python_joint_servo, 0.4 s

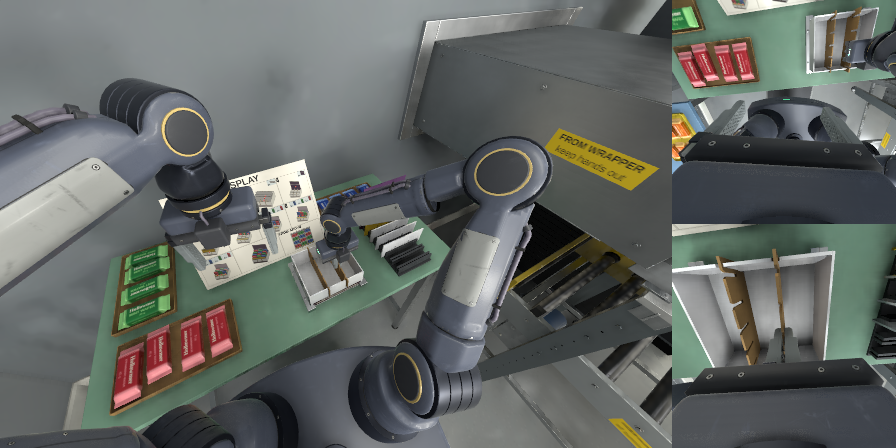R joints 7 30 30 115 -45 53 41, 398 -124 934, 4 0 -100, 19 -98 1, 2. L joints -37 5 8 92 -15 97 45, 300 81 1211, 0 0 -100, 0 -100 0, 110. Torso joints 522. Base. Camera 47 -22 1533, 64 -18 -75, -27 -96 0
right.servo_j([0.118, 0.527, 0.519, 2.013, -0.777, 0.921, 0.718])
right.gripper.move(0.002)
left.servo_j([-0.653, 0.079, 0.139, 1.614, -0.256, 1.700, 0.792])
left.gripper.move(0.110)
torso.move(0.522)
base.move(0.000, 0.000, 0.000)

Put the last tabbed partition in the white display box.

right.servo_j([0.117, 0.539, 0.508, 2.020, -0.791, 0.904, 0.727])
right.gripper.move(0.000)
